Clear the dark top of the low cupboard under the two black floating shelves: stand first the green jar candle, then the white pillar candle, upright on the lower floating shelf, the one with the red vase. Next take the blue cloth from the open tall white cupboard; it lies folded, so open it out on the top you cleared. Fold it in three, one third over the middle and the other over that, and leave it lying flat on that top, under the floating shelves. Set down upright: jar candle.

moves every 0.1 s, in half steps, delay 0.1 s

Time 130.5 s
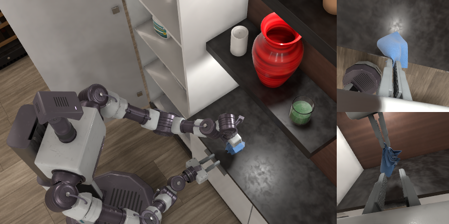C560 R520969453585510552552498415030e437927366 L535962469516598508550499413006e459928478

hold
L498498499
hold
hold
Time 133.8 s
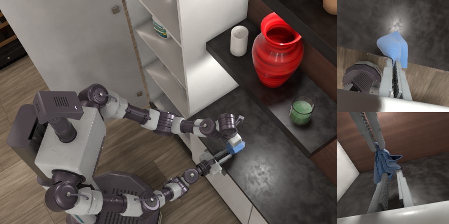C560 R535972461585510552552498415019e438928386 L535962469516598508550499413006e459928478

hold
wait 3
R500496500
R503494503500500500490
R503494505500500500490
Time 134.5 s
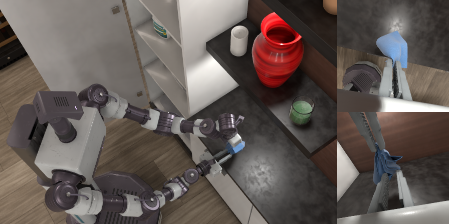C560 R536972461585510552552498415019e438928386 L535962469516598508550499413006e459928478

R503496505500500500491
R500498502500500500495
hold
hold
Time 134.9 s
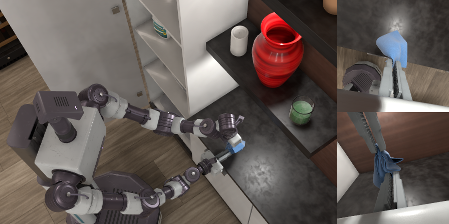C560 R537971463585510552552499415003e438927388 L535962469516598508550499413006e459928478

R497496497500500500495
hold
hold
hold
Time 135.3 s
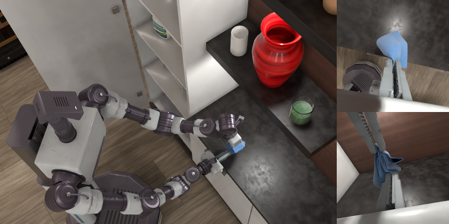C560 R537971462585510552552499415002e438927388 L535962469516598508550499413006e459928478

hold
L498498499502500500529
hold
hold
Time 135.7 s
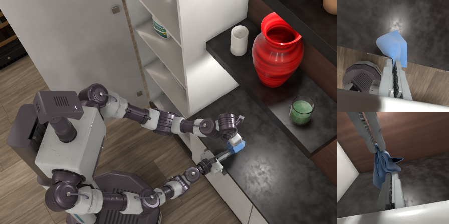C560 R537971462585510552552498415002e438927388 L535962469516598509550500413012e459928478

hold
hold
hold
hold
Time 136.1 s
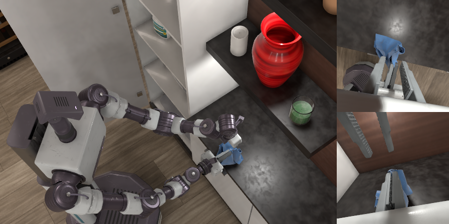C560 R537971462585510552552498415002e438927388 L535962469516598509550500413035e459928479

hold
L494494510501504498500
L485490530504510493500
L475488551509514487515
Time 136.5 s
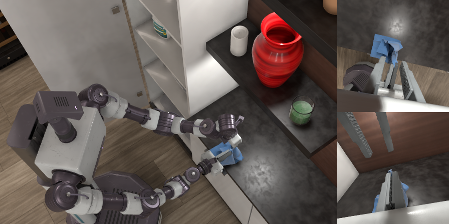C560 R537971462585510552552499415002e438927388 L535961469517598509549500413035e459928479

L466490562512518481500
L461494559513520476500
L457500554512520474500
L458504547512518472500
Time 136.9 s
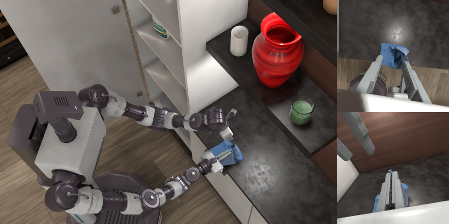C560 R537971463585510552552498415002e438927388 L529959482533594513537500407050e446939493

L456506546514518472500
L462504538513516476500
L472502527508512484500
R499488496 L479502513505508488500
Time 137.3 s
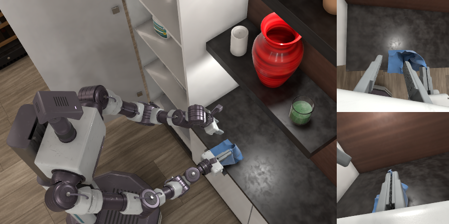C560 R537971462585510552552498415002e438927388 L522960491551585516526503403050e432947503

R498472490 L484502500503508489500
R498452484498500500500 L481502490502510489500
R495434481497498503500 L477504483501512487500
R494424477497498505500e540444427 L474506479503514485500
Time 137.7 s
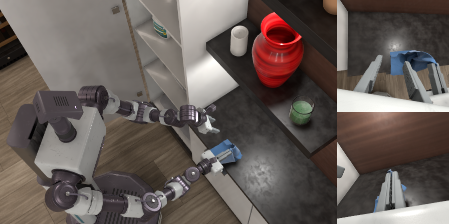C560 R537965461585511551552498415002e443922378 L519960491558581513519502402050e424949506

R494420477 L474508479503516485500
R495422479499500502500 L474508479503516485500
R497424480497500503500 L472508478503516485500
R497424478497500505500 L472508476503516485500
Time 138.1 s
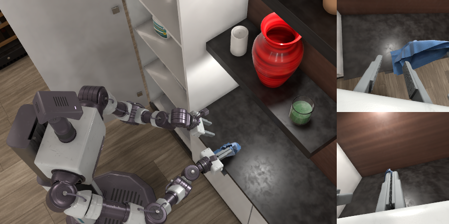C560 R536952457585514552552498415002e447914368 L515962487566575508510502401050e416952507

R495426479 L475508475503516485500
R493426479499500502500 L477508473503516485500
R491426480497498503500e515442459 L476508471503516485500
R491424480497498505500 L477506466500516484500e473492540
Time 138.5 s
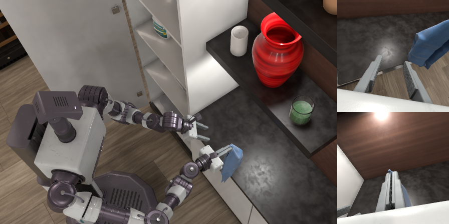C560 R535936452584517551552498415002e451901356 L510964482574567501498504400050e403953511

R489424478497500505500 L476506461500516484500
R487426479 L477506456500516484500e479492522
R487424479499500502500 L478508452499516486500
R489424478497500503500 L480506451499516486500
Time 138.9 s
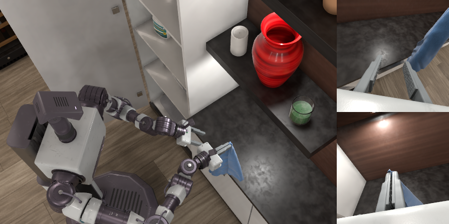C560 R533921448584520551552498415002e452890348 L506965474581558492487504401050e398952517

R489424482497500505500 L481506447499516486500
R488424482 L480506443498516484500
R487424481499500504500 L482506443498516484500
R489432482 L483506448497514486500
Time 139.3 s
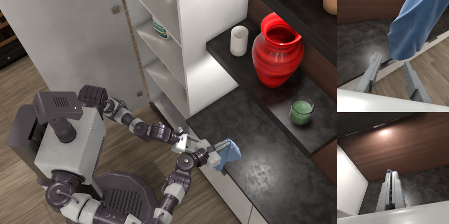C560 R531906444583523551552498415002e452879343 L503967464585550482477505403050e392953514

R493450487499500502500 L489502462498510490500
R496472491 L492500477499506494500
R497486497498500500500
hold
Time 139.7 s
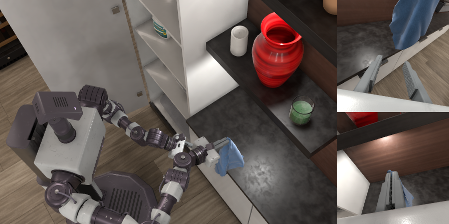C560 R530897442583525550553498415002e451874342 L501967457587544477472505404050e390954513

hold
hold
hold
hold
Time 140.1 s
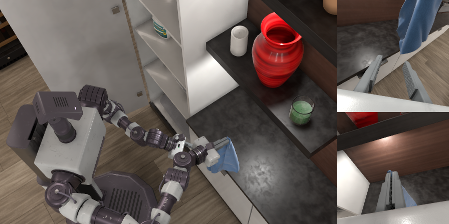C560 R530897442583525550552497415002e451873342 L501967457587544476471505404050e390953513

R496500499
hold
hold
hold
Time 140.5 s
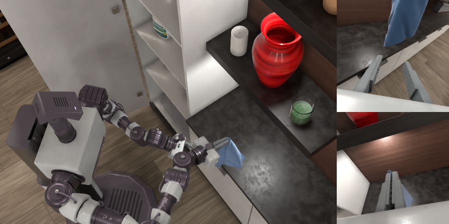C560 R530897442583525550553497415002e451873342 L501967457587544476471505404050e390953513

hold
hold
hold
hold
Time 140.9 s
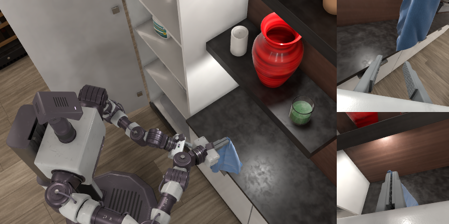C560 R530897442583525550553497415002e451873342 L501967457587544476471505404050e390953513

hold
hold
hold
hold
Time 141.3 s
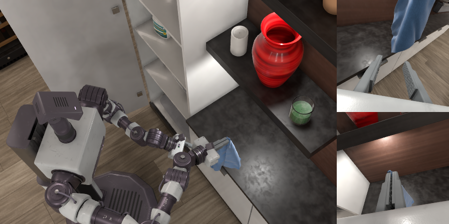C560 R530897442583525550553497415002e451873342 L501967457587544476471505404050e390953513

hold
hold
hold
hold
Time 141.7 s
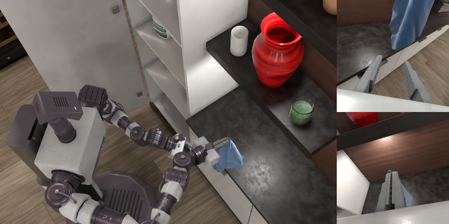C560 R530897442583525550553497415002e451873342 L501967457587544476471505404050e390953513

hold
hold
hold
hold
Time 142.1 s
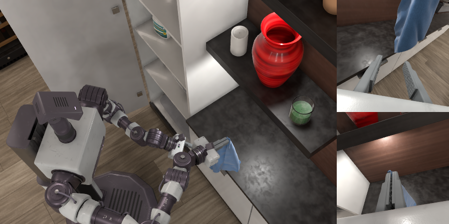C560 R530897442583525550553497415002e451873342 L501967457587544476471505404050e390953513

hold
hold
hold
hold
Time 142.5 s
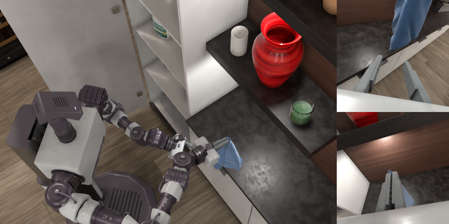C560 R530897442583525550553497415002e451873342 L501967457587544476471505404050e390953513

hold
hold
hold
hold
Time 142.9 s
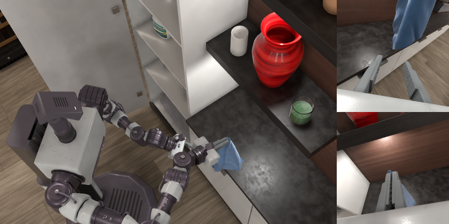C560 R530897442583525550553497415002e451873342 L501967457587544476471505404050e390953513

hold
hold
hold
hold
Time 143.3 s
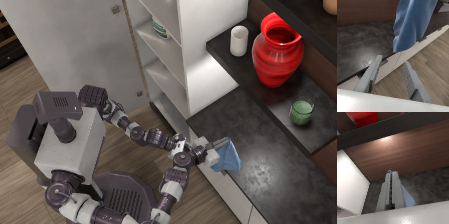C560 R530897442583525550553497415002e451873342 L501967457587544476471505404050e390953513

hold
hold
hold
hold
